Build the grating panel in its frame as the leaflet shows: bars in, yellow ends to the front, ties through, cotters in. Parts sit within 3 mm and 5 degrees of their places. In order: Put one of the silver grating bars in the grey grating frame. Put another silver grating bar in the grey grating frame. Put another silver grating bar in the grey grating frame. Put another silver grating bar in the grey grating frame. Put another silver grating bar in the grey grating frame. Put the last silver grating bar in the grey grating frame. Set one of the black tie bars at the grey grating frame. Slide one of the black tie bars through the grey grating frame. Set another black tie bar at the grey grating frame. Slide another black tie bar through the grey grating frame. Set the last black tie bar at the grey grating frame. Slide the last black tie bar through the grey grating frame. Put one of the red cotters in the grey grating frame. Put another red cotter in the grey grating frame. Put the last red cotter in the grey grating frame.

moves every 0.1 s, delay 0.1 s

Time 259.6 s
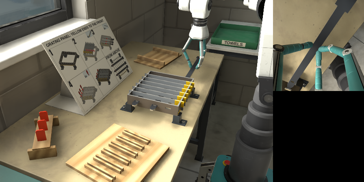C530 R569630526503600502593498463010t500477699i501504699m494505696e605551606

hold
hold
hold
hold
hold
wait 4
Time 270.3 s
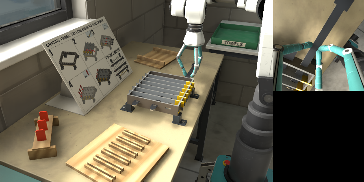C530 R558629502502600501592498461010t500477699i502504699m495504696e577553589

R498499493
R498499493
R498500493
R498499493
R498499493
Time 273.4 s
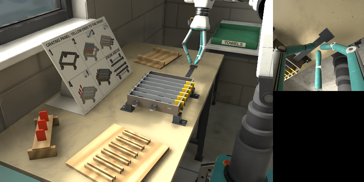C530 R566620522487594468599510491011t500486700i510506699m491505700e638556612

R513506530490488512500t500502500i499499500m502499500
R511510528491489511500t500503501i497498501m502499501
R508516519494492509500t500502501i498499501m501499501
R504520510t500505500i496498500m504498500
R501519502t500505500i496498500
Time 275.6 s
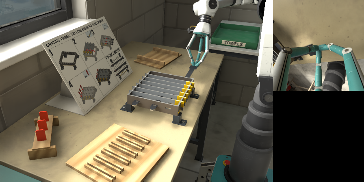C530 R569628529479586452596526505000t500496698i504502700m497503699e659558610

R497499492
R497499492
R497499491
R498499491
R498499492
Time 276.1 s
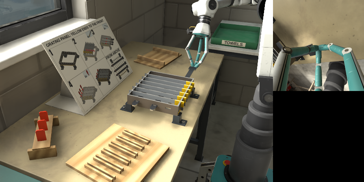C530 R568628526479586453596526505000t500496699i504502700m497502699e657559610

R498498492
R497498492
R497498492
R497499492
R498499492
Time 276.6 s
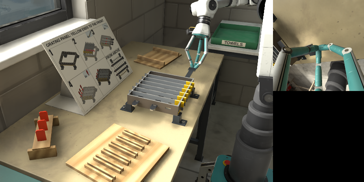C530 R567628524479586453596526505000t500496699i504502700m497502699e653560611

R498499491
R498499491
R497499492
R497499493
R497499492e496498501
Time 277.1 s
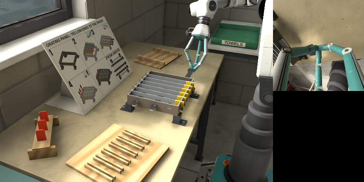C530 R566628521479586453596526505000t500496699i504502700m497502699e650561611

R498499492
R498499491
R498499492
R497499492
R497499492
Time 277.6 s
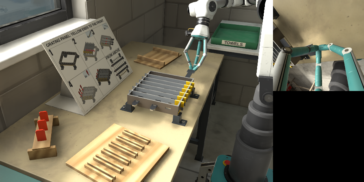C530 R565628517479586453596526505000t500496699i504502700m497502699e645561611

R497499492
R497499491
R497499491
R497499491
R498499492
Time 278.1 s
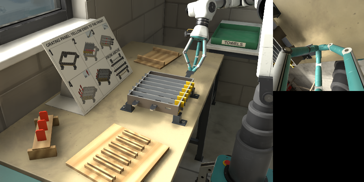C530 R563628514479586453596526505000t500496699i504502700m497502699e641562611

R498499493
R497499493
R497499492
R497499492
R498499492
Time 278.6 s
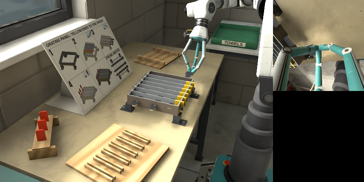C530 R562628512479586453596526505000t500496699i504502700m497502699e638563611

R498499492
R497499492
R497499492
R497499492
R497499492
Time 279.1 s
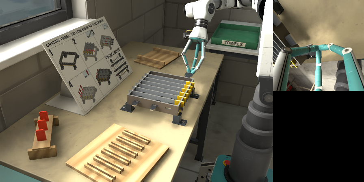C530 R561628509479586453596526505000t500496699i504502700m497502699e634564611

R497499492
R497499491
R497499491
R497500492
R497500492
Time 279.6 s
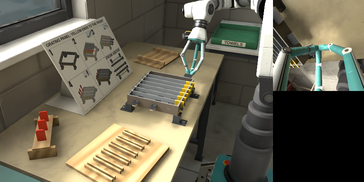C530 R559628506479586453596526505000t500496699i504502700m497502699e629565610

R498499492
R498499491
R497499491
R497499491e494498500
R497499492
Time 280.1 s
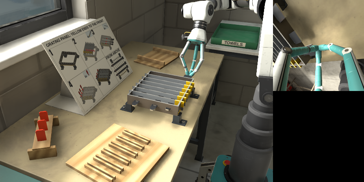C530 R558628503479586453596526505000t500496699i504502700m497502699e624566610

R498499492
R498500492
R498500492
R497500493
R498499494
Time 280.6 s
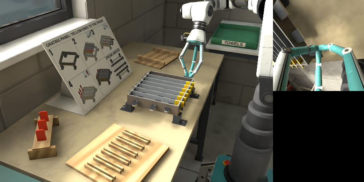C530 R557628500479586453596526505000t500496699i504502700m497502699e620566609

R499499495
R499498495
R499499495
R499499495
R499499496
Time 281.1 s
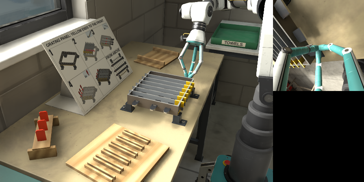C530 R556628498479586453596526505000t500496699i504502700m497502699e618566608

R499499496
R499499496
R499499496
R499499496
R499499495
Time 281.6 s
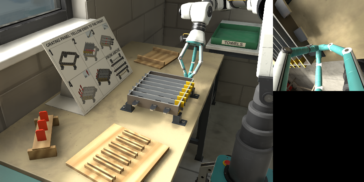C530 R556628498479586453596526505000t500496698i504502700m497503699e617566608

hold
hold
R500499498
hold
hold
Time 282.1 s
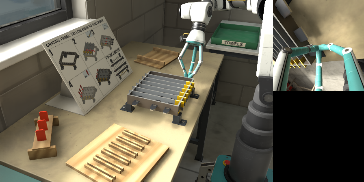C530 R556628498479586453596526505000t500496698i505502700m497503699e616566608

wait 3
R502496500501500499500
R503492503502500499500
R504486507504499498500
R504481510507497499500i474485486
R500479510510491500500t500514494i480489490m519488490
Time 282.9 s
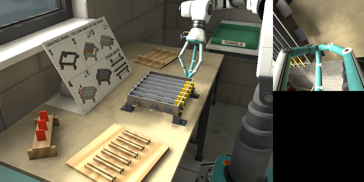C530 R556626499481587454597525506000t500496698i504502700m497502699e616565608

R496478508512486501500t500504498i493496496m506496496
R491480506513483501500t500495501i503502500m496502500
R489481504513481501500t500496501
R489483502513481501500t500495501i505503500m495503500
R489485502512480501500i503502500m497502500
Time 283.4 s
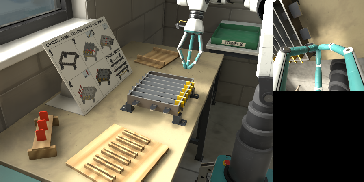C530 R555618504487593466593523529003t500492699i506504699m494504699e606557606

R489486502511480501500t500496500i504502500m496502500
R489486502511480501500
R489486503511480500500t500497500i503502500m497502500e477482489
R489485503511480499500t500497500m498501500
R489485502511480499500t500497500i503502500m497501500
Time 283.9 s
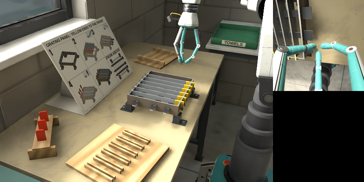C530 R551613508494598480579517560014t500486699i512507699m488507699e593550601

R489486502510480499500m498501500
R491487501509482498500t500498500i502501500m498501500
R493489502508484498500t500498500i502501500m498501500
R494492501506488498500
R495494501504491499500
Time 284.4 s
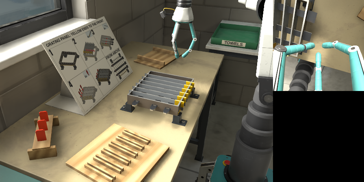C530 R548608511500600494558505581022t500482699i515509700m485509699e583543594

hold
R499497499501498500500
hold
hold
hold
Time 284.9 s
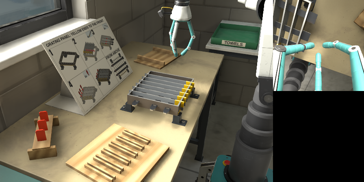C530 R546606512502600498551501586024t500482700i516509700m484509699e581542592

hold
B500505503
B500514507
B500525513
B499536518
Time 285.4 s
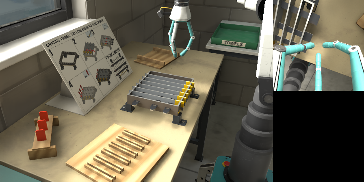C530 R545606509501600497550502586024t500482700i516509700m484509699e579542590

B499545523
B499552527
R500499497 B499557531
B498562534
B498566535
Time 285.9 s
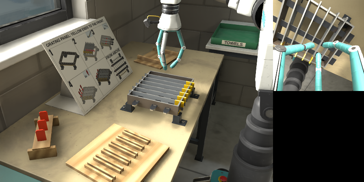C530 R530606475502600498541501591024t500482700i516509700m484509699e556541561

B498568536
B497569537
B497567536
B498564534
B499560532
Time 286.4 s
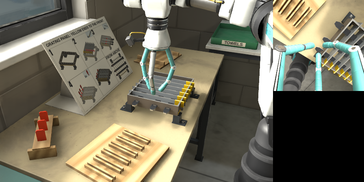C530 R516606427502600498529501596024t500482700i516509700m484509699e532542518

R501499502500500500500 B499554529
B499547525
B499539521
B499529516
B499519511
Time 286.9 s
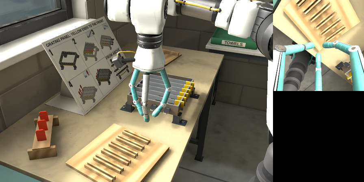C530 R509606393503600499520501598024t500482700i516509700m484509699e517542484

B500509505
hold
hold
hold
hold
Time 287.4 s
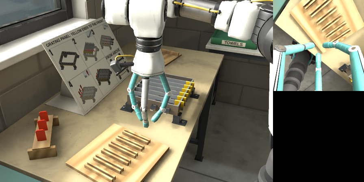C530 R509606390503600498518501598024t500482700i516509700m484509699e514542478

hold
R495499499500499500500
R489500503500498500500
R479501508500497500500
R472502511500496500500
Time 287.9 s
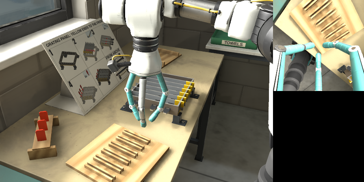C530 R505606391503600498516501599024t500482700i516509700m484509699e514542478

R464502513501496500500
R460502515501495501500
R458502516500495501500
R457503517500494501500
R457503517500494501500
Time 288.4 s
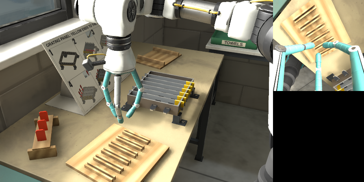C530 R489608397503600499510501600024t500482700i516509700m484509699e515544479

R458503517501494501500
R459502517501494501500
R459501516500494501500
R458501516500495501500
R457500516500495501500
